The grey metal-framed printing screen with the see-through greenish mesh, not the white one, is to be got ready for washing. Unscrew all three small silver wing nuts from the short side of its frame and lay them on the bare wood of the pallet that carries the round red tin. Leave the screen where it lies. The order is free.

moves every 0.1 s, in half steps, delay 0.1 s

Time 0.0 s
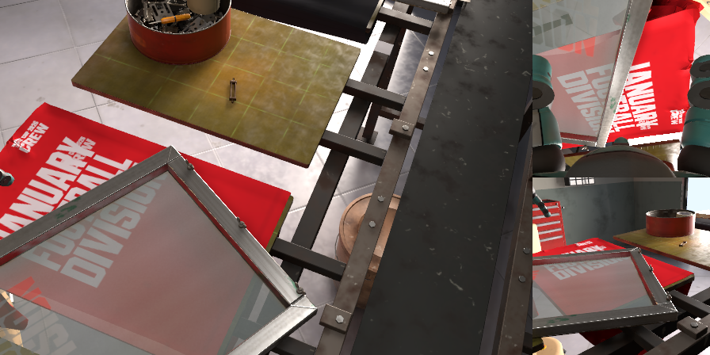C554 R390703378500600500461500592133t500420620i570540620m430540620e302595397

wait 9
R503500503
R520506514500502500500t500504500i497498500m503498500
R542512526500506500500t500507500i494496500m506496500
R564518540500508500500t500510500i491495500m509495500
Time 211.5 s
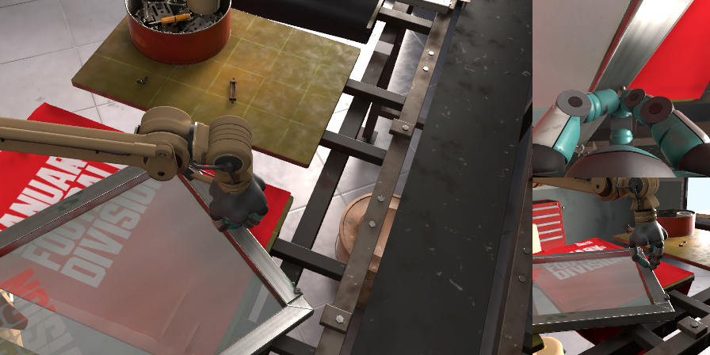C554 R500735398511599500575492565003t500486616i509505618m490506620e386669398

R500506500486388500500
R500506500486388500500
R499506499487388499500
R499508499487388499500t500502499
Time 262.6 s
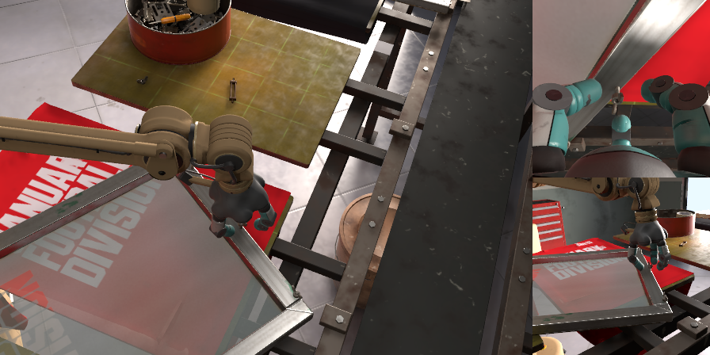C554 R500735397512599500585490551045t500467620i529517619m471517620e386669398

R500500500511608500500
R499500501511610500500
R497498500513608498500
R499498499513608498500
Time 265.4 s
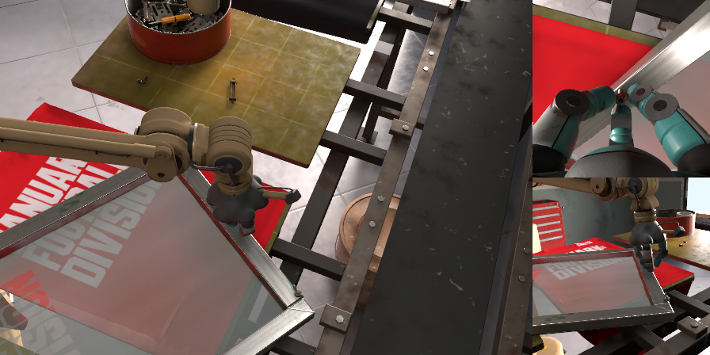C554 R500735397511599500447506415014t500482619i516509623m486508622e386669398

R500500500489396500500i494496497
R499500501487392499500i496498498
R499498501487390499500m499501501
R499498501489390500500i501501500
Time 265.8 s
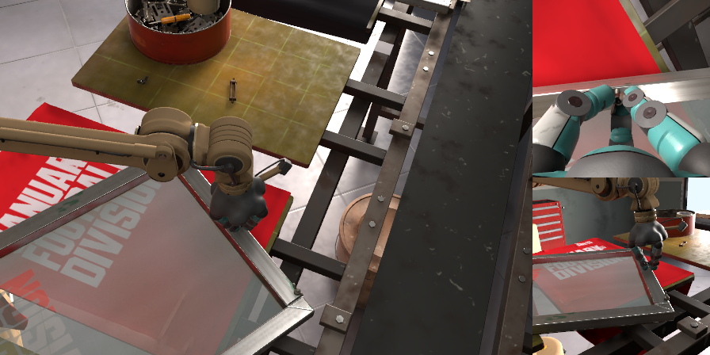C554 R500735397511599500523497403011t500481620i512507621m486508622e385668398

R500498500489392500500i502501500
R500498500489392500500
R497498500489392500500t500501499i503501500
R499500499487392502500
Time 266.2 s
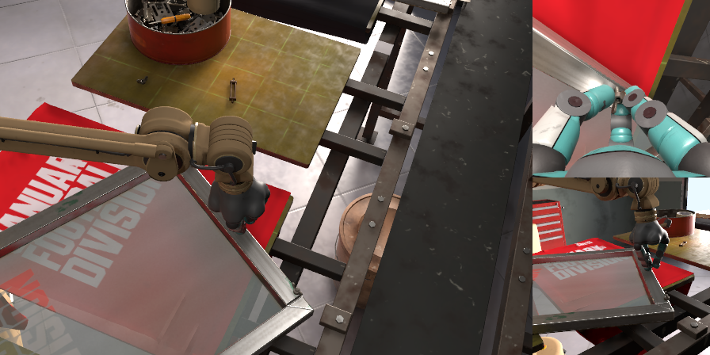C554 R500735397511599500585491448011t500481620i512507621m486508622e386669398

R499500499486390500500i503502501
R497500500489390500500
R497500500489392500500
R497500497489392500500i503502500
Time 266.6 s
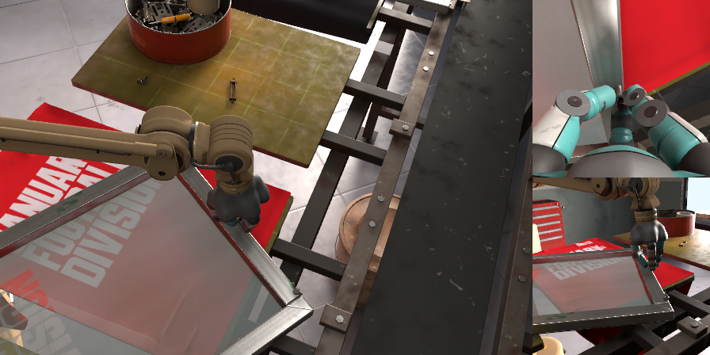C554 R500735397511599500596489526012t500482619i513508622m486508622e386669398

R499500499487390499500
R500500497487392499500i503502501
R499498499487392502500t500500501
R499500499487392502500i503502501
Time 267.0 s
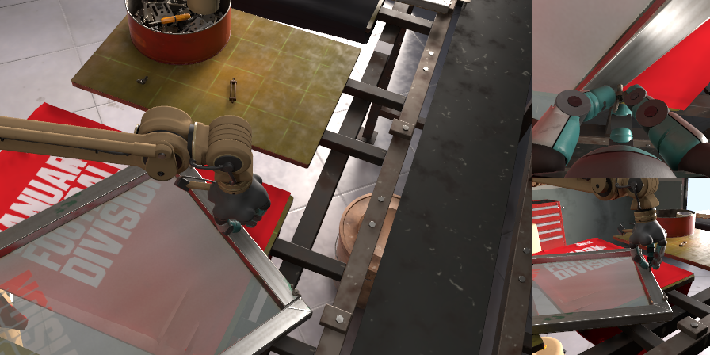C554 R500735397511599500548495587012t500482619i514508622m486508622e386669398

R499500499487390499500
R499500499487390499500
R500500497489392500500i504502501
R501500499489392500500i504502501
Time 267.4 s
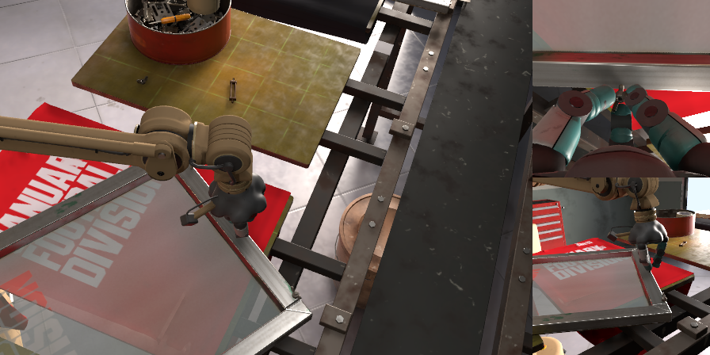C554 R500735397511599500471503596012t500482620i514508622m486508622e386669398

R499500499489392500500t500500499i504502501
R497498500487390499500
R500498500487390499500
R501498499489398500500i503502501
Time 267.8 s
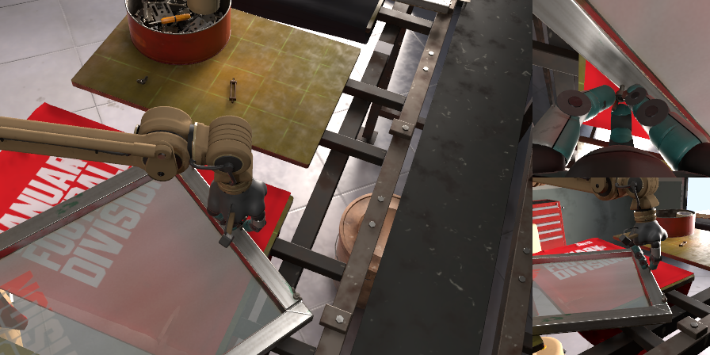C554 R499735397511599500411510545013t500482619i515508623m486508622e385669398

R500500500494436500500
R500500500497476500500
Ri502501500
Ri502501500
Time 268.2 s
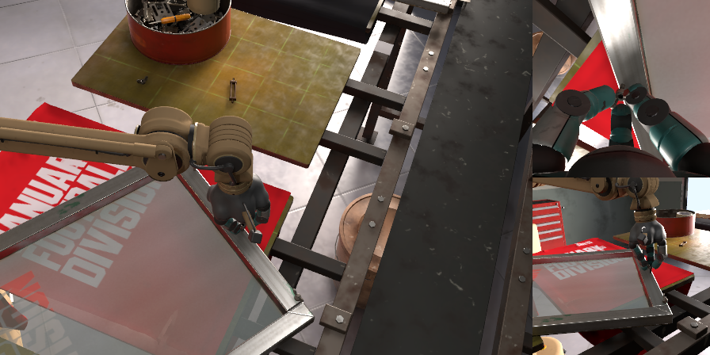C554 R500735397511599500402510517013t500482619i515509623m486508622e386669398

Rt500498500i502501501m498501500
Rt500494501i508505499m493504498
Rt500491500i512507496m490506497
Rt500489500i518510494m489506497
Rt500490500i520512494m486508499
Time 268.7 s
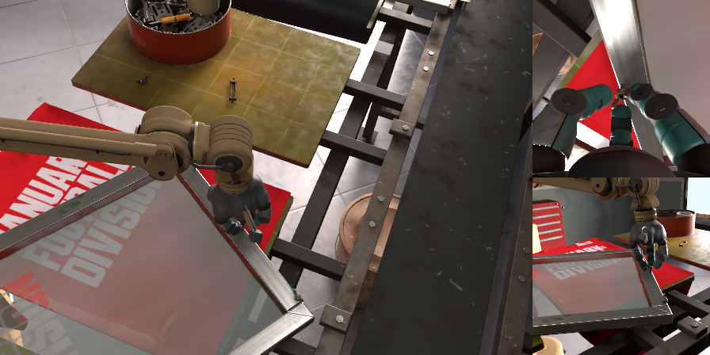C554 R500735397511599500402510518023t500476620i520511621m483510620e386669398

Ri509505499m490506500
Ri501501501
hold
hold
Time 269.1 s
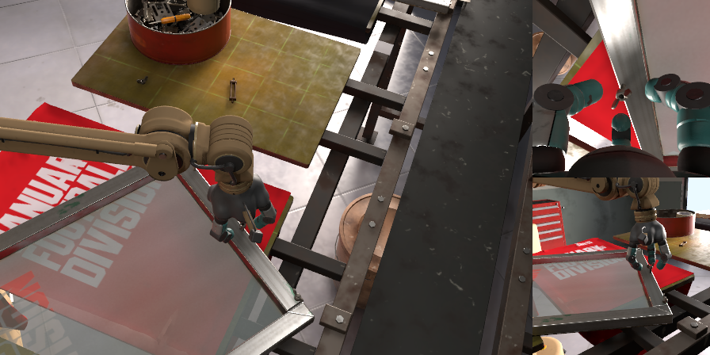C554 R500735397511599500402510518046t500468620i531518619m473516619e386669398

Ri498499501
hold
hold
R500498500501506499500
R500498500506544500500
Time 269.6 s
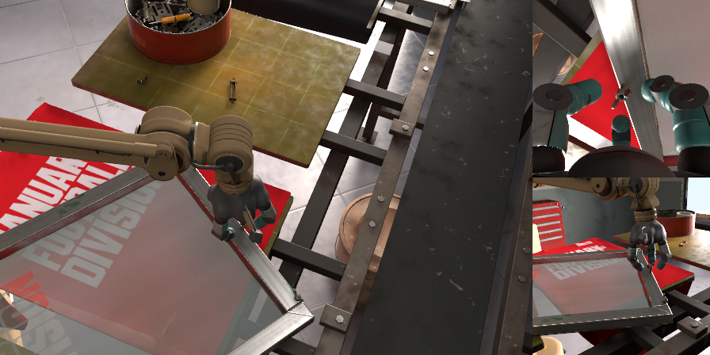C554 R500735397511599500402511518045t500467620i529517620m472516619e386669398

R499500499508584500500
R500500500511604500500
R499498501511610500500
R499498501511610500500
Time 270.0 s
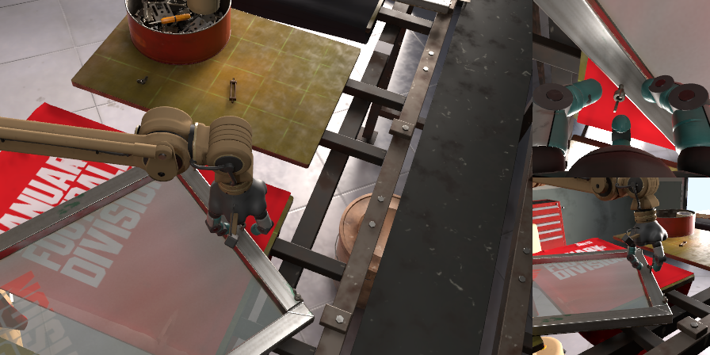C554 R500735397511599500423509563045t500467620i529517620m472516619e386669398

R500500500511608500500
R500498500514608500500
R499498499514610500500
R499498499511610500500
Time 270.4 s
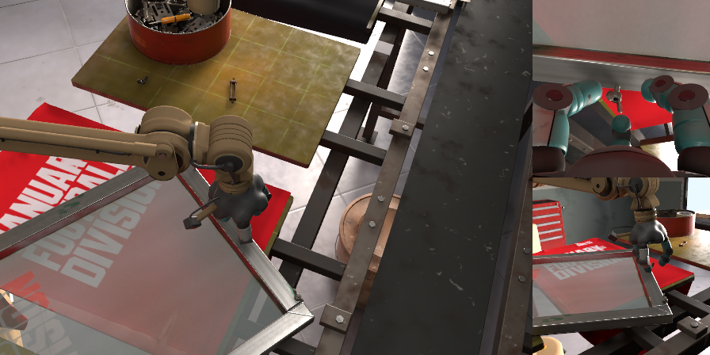C554 R500735397511599500492501600045t500467620i529517620m472516619e386669398

R500498500511608500500
R499500501513608501500
R499500499513610501500
R499498499511608500500
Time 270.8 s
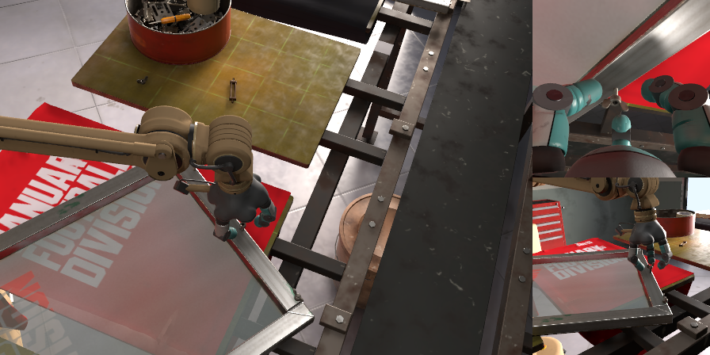C554 R500735397511599500573492567045t500467620i529517620m472516619e386669398

R500498500511608500500
R499500501511610500500
R500500500513610498500
R500500500513608498500
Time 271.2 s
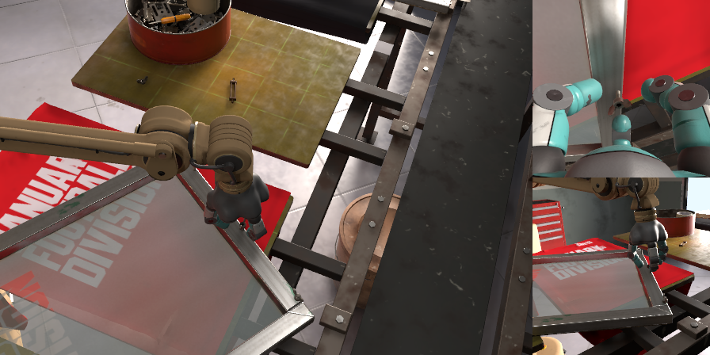C554 R500735397511599500599489503045t500467620i529517620m472516619e386669398

R499498499513608501500
R500498500513608501500
R500500500511610500500
R499500501511610500500
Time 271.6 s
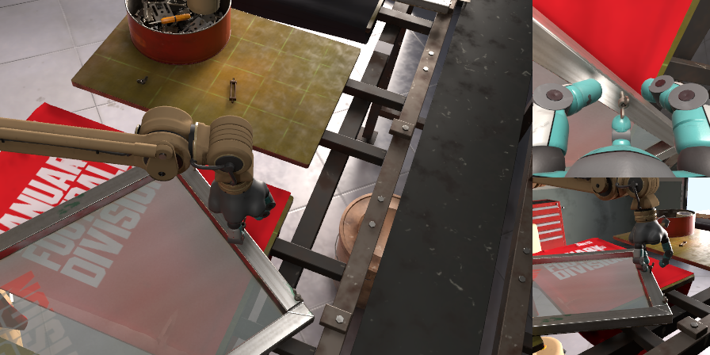C554 R500735397511599500564493423045t500467620i529517620m472516619e386670398

R497498500513608498500
R499498499513608498500
R499498499511608500500
R500498500511610500500
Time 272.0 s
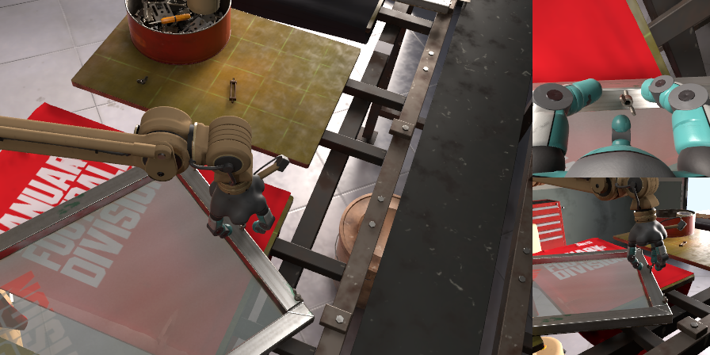C554 R500735397511599500490501401045t500467620i529517620m472516619e385669398

R500500500511602500500
R500500500508564500500
R500498500503524500500
hold
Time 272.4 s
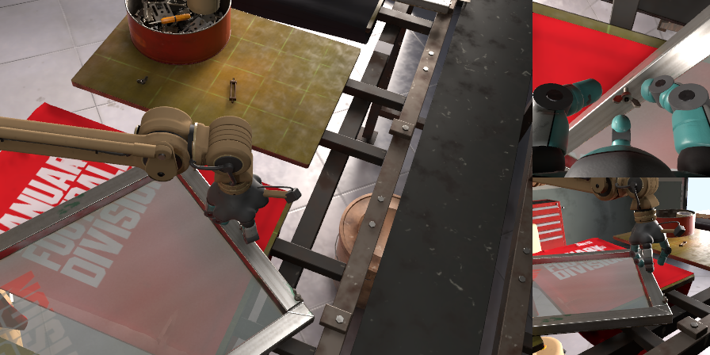C554 R500735397511599500437507422045t500467620i529517620m472516619e385669398

hold
R499500499500504500500t500502500i498499500m501499500
R500500497500508500500t500506500i495497500m504498500
R500498497500510500500t500509500i492496500m507496500
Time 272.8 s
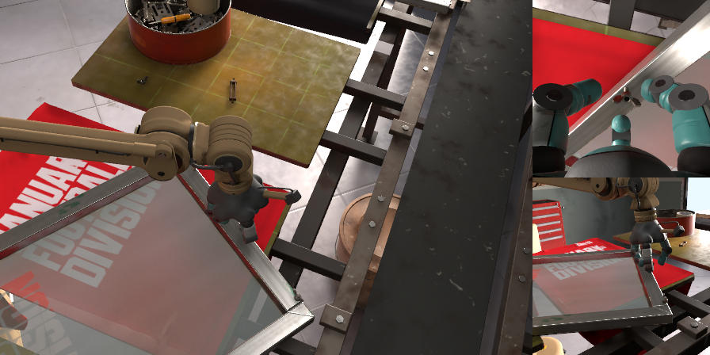C554 R500735397511599500434507425044t500468620i528516620m472516619e386669398

R500498497501510501500t500511500i490494500m509495500
R499500499503512500500t500506500i489494503m511494503
R500500497501512499500t500506500i494497500m508495503
R500498497500510500500t500504500i494496501
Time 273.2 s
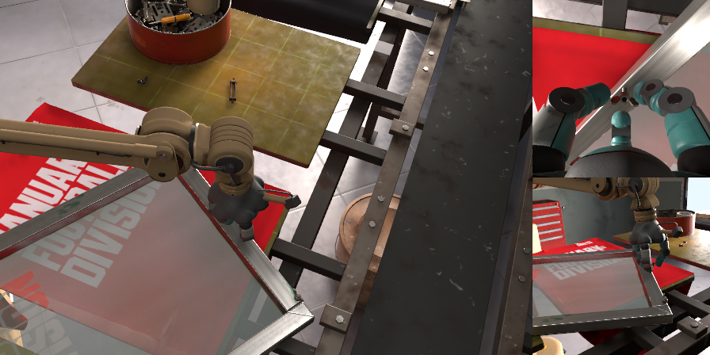C554 R500735396511599500428508431025t500478620i520512623m479512623e386669398

R500498497500510500500t500502499i494497498m506496498
R500500497500510500500t500504497i493496496m507496494
R499498499500508500500i493496495m505497495
R497498506500492500500t500504498i495497498m504498498
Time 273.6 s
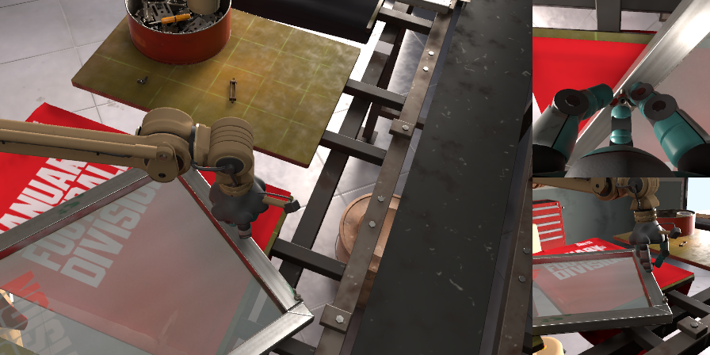C554 R500735396511599499424508436014t500481619i515509622m486508621e386670397

R497498511497468500500t500504498i495497498m505497499
R496496510494434500500i494496498m507496498
R497498506490406502500t500504497i493496496m509494495
R499500501489392500500t500505497i492495495m510494493
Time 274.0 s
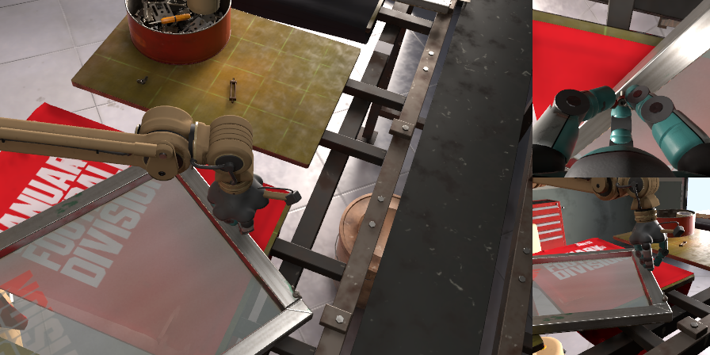C554 R500735397511599500449505414012t500482618i514508622m486508622e386669398

R500500500489390500500m510493493
R500498500489390500500i492495495m511493492
R500498500489388500500m511492492
R500498500489390500500m511492492
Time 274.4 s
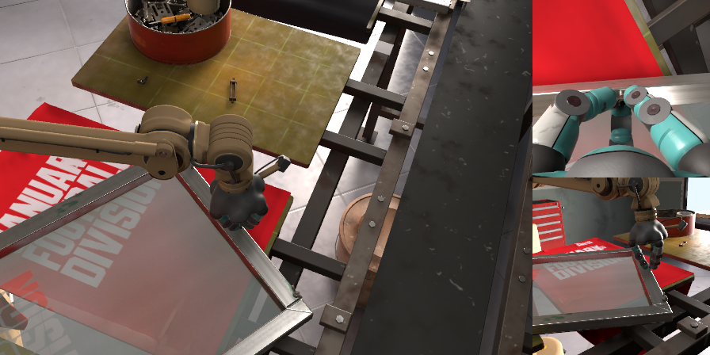C554 R500735397510599500526497404010t500483618i513507621m487508622e386669398

R500498500489390500500m511492492
R500500500489388500500m511492493
R500500500489390500500i493496496m511492492
R500498500489390500500t499503498m511492492
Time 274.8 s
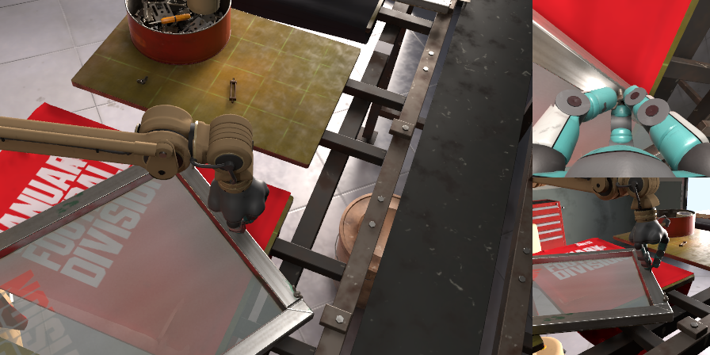C554 R499735397510599500583491445010t500484617i512507621m486508622e386669398

R501498501489390500500i494497496m511492492
R501500501489390500500t499502499m510492493
R501500501489390500500t499501499i497499498m509492493
R500500500489390500500i497498498m506496496
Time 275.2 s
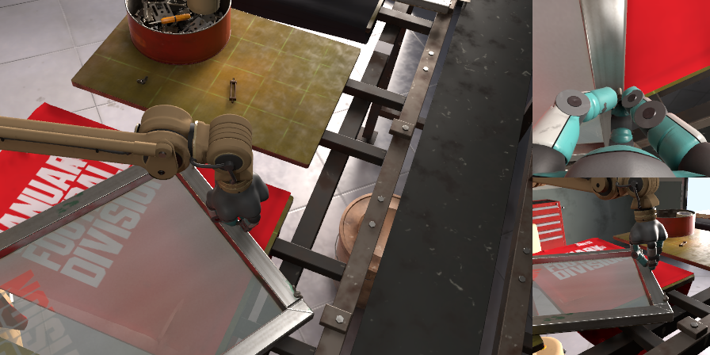C554 R499735397511599500594490532008t500484617i510506620m487508622e386669398

R500500500489390500500t500501500i499499499m504498497
R501500501489388500500t500500501i501500500m503498498
R501498501489388500500t500499501m502499499
R503500500489390500500i502501501
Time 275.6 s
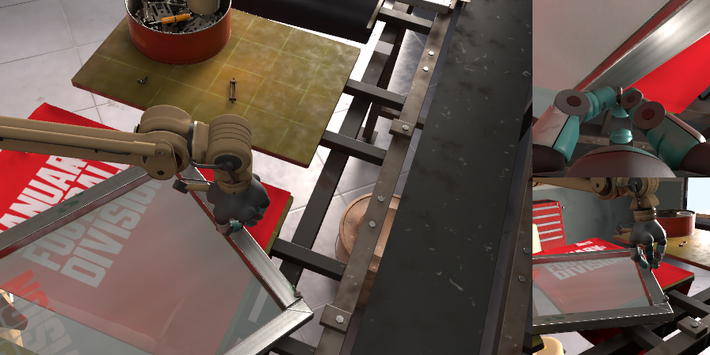C554 R499735397511599500541496591009t500482619i510506620m486508622e385669398

R501500501487390499500t500499500i503502502m501499500
R500500500487390499500
R500500503489390500500
R501500501489390500500m502499499
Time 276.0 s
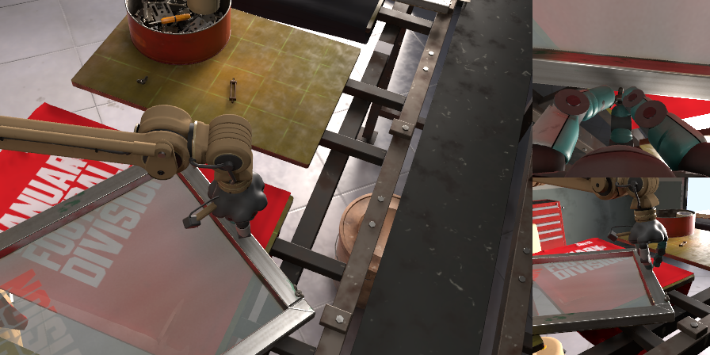C554 R499735397511599500472503596012t500481619i511507621m485509623e385668398

R500498500489390500500t500503498i497498498m505497497
R500498500487390499500t500505497i493496496m509495495
R499500501487396499500t500506497i491495495m510494494
R499498501492434500500t500506496i491495494m511494493
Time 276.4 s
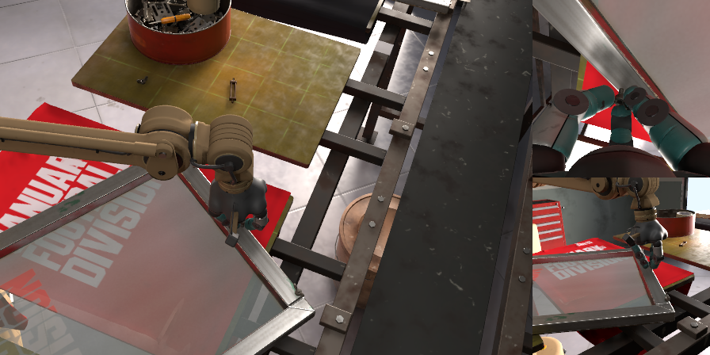C554 R500735397511599500408510537011t500482619i512507621m486508622e385669398

R499498501497476500500
R500500500500496500500t500504498i494496496m508495495
Rt500504498i493496496m510494494
R499498501t500503499i495497497m508496495
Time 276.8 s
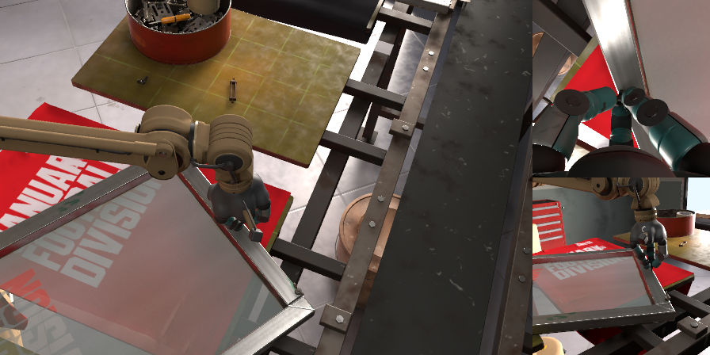C554 R500735397511599500402510517010t500483618i511506621m486508622e386669398

Ri495497497
Rt500498500i500500499m502499498
Rt500491501i510506500m492504499
Rt500487501i516509499m486508499
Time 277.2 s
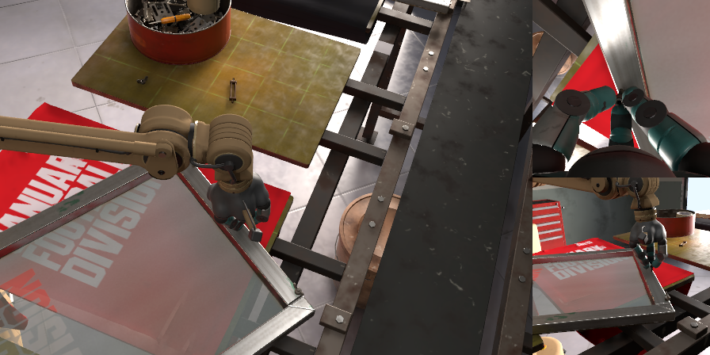C554 R500734397511599500402510518011t500482619i512507621m487508622e385669398

Rt500486501i517510498m485509498
R500498500i518510499m486508497
Rt500495500i509505499m492505499
Rt500499500i504502500
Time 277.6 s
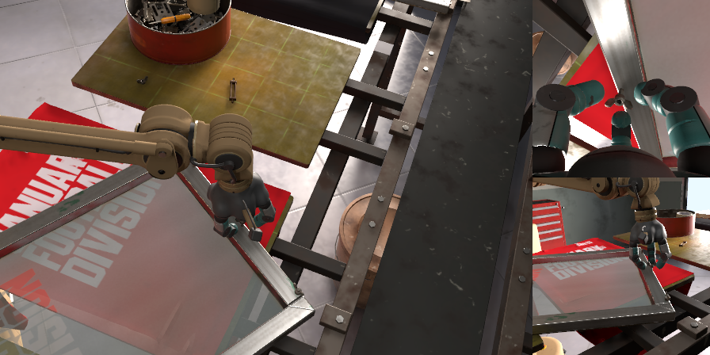C554 R500734398511599500402511518042t500468620i527516620m474515620e386669398

hold
hold
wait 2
R500500500500506500500
R500500500504542499500
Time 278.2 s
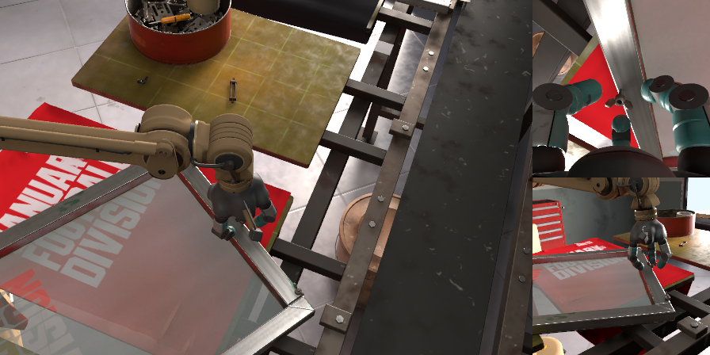C554 R500735397511599500402511519045t500467619i529517620m472516620e386669398

R500498500508580500500
R499498499511600500500
R499498499511604500500
R499500501511604500500
